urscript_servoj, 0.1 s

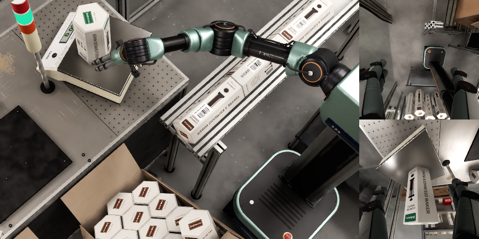R joints 30 66 74 -153 105 162, 424 -759 1216, -7 -51 -86, 99 -15 0, 126, tips 0 -75 146, 12 74 147, -12 74 147. L joints 12 116 140 -64 78 -46, 314 325 1269, 0 0 -100, 0 -100 0, 126, tips 0 75 145, 12 -74 147, -12 -74 147. Torso joints 859. Camera 983 -82 2796, -32 -21 -92, -71 70 8
servoj([0.5214, 1.1582, 1.2881, -2.6670, 1.8319, 2.8267]) # right
rq_move(0) # right
set_thumb([0.000, -0.075, 0.146]) # right
set_index([0.012, 0.074, 0.147]) # right
set_middle([-0.012, 0.074, 0.147]) # right
servoj([0.2038, 2.0304, 2.4405, -1.1096, 1.3677, -0.7970]) # left
rq_move(0) # left
set_thumb([0.000, 0.075, 0.145]) # left
set_index([0.012, -0.074, 0.147]) # left
set_middle([-0.012, -0.074, 0.147]) # left
set_torso([0.859])

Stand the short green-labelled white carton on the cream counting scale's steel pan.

halt
